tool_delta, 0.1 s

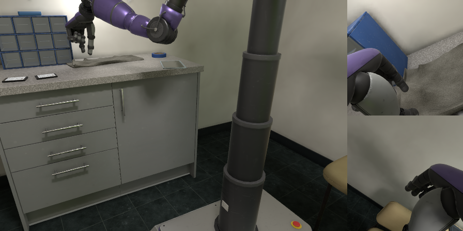R 841 -98 1247, 0 100 0, 89 0 46, 168, tips 26 -18 216, 37 182 218, 7 183 219, -22 184 213, -49 181 180. L -543 219 1570, -5 100 4, 75 6 -66, 30, tips 26 -42 218, 27 -121 220, 11 -76 130, -17 -71 116, -37 -69 104. Camera 1231, 0 39 92, 100 0 0

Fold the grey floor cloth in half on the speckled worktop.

R500500500500500500500 L468501506501501514499t500500500i500500500m500500500r500500500l500500500
